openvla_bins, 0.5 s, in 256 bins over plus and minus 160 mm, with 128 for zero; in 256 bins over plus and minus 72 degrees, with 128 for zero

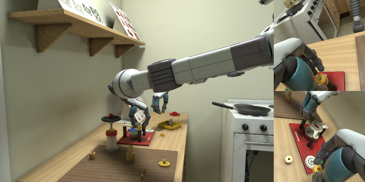R 159 132 1512, 0 99 12, -86 6 -51, 17, tips 22 39 153, 34 77 155, 9 76 154. L 15 191 1283, 2 99 13, -96 5 -28, 34, tips 22 -31 153, 34 -85 154, 9 -85 154. Base. Camera 457, -1 -99 -12

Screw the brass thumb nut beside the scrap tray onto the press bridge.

116 120 120 128 123 127 4 128 128 128 128 128 128 128 128 128 129 107 123 127 114 128 72 128 128 128 128 128 128 128 127 128 128 128 128
